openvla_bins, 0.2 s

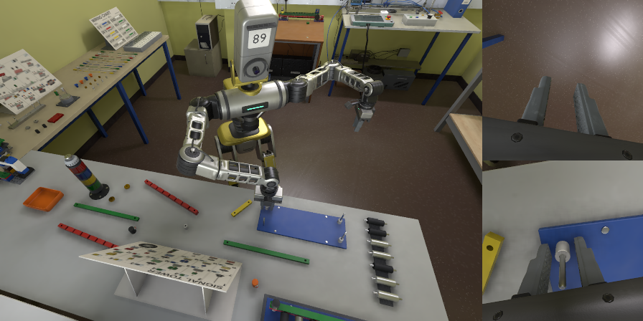R 112 200 973, 3 67 74, 99 9 -12, 29. L 570 -167 1114, 3 67 74, 15 -74 66, 29. Base. Camera 1665, -4 -67 -74

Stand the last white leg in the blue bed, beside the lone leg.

128 122 121 128 128 128 67 128 128 128 128 128 128 67 128 128 128
